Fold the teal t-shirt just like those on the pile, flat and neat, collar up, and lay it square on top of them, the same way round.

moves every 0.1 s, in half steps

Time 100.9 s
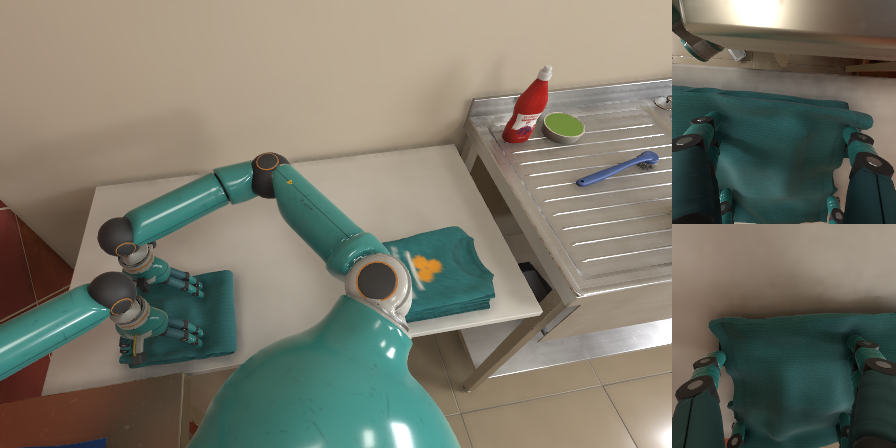C553 R401704352500600500598500518126t500425645i512576646m488579645e467642387 L407704323500600500402500482126t500575645i512426646m488424646e360632267

Ri500496501m500494502 Lm500502500
Ri500496501m500495502 Li500500501
Ri500497501m500495502 Lm500502501
Lm500502501
Rm500496501 Li500501500
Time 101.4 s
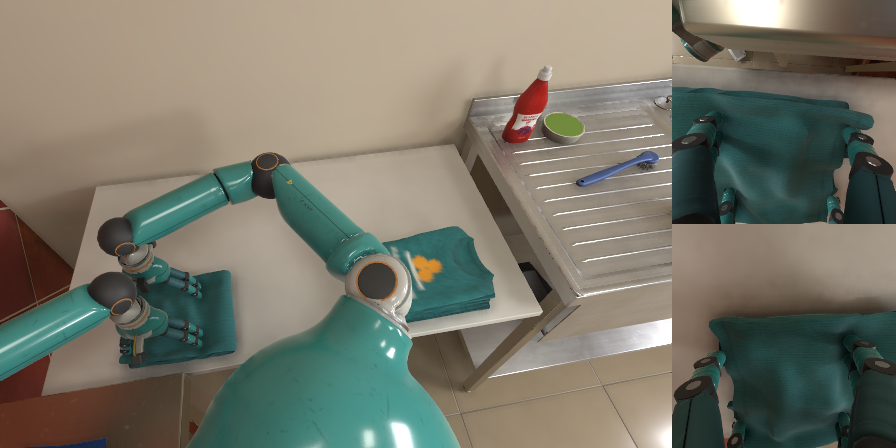C553 R401704352500600500598500518126t500425645i512573647m488575647e467642387 L407704323500600500402500482126t500575645i512426647m488425646e360632267

Rm500496501 L500500500m500502501
R500490500m500496501 L500488500m500503501
R500476500 L498474500
R500468500i500500501 L498468500500498500500m500501500
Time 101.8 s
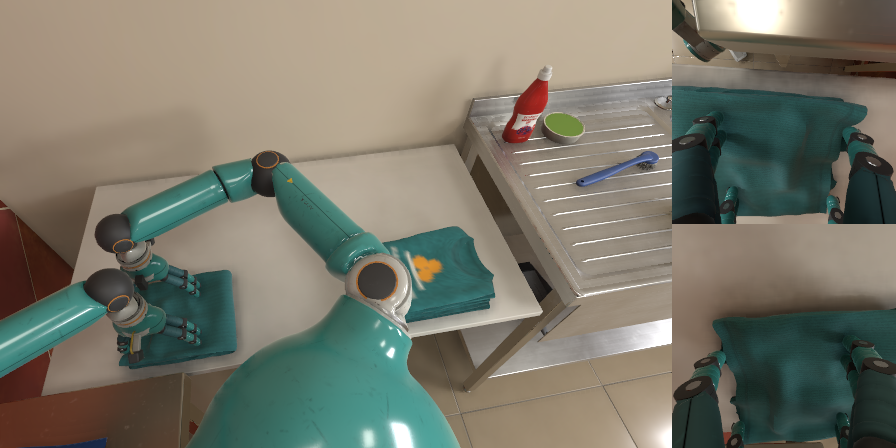C553 R401701352500600500598500518126t500425645i512572647m488572647e467641387 L407700323500600500402500482126t500575645i512427647m488427647e360631267

R500466500t500504500i500498500m500497500 L500466500t500496500i500503500m500503500
R502466500500500502500t500503501i500499500m500499500 L504466500500500502500t500497501i500502500m500501500
R508466501t500502500i500499499m500500499 L508466501t500498500m500501500
R519464506500500502500t500504500i500492499m500497499 L520466504498500502500t500496500i500504500m500504500
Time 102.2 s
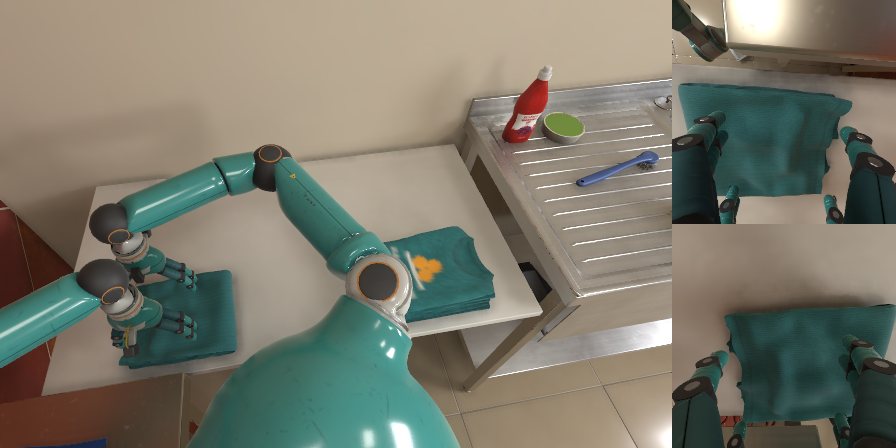C553 R403693352499600500598501518125t500428646i512570647m488570647e468638388 L408693324499600500402499482126t500572646i512429647m488429647e361627266

R531464511500500504500t500507499i500490499m500494499 L533466507498500504500t500493500i500507500m500507500
R546470514500500504500t500511500i500490500m500489500 L545470510499500506500t500489499i500511499m500510499
R552476515498500504500t500510500i500489500m500489500 L551476509498500504500t500490499i500510499m500510499
R552486513499500506500t500508500i500489500m500488500e555488529 L551484509498500504500t500492499i500511499m500510499e531476545
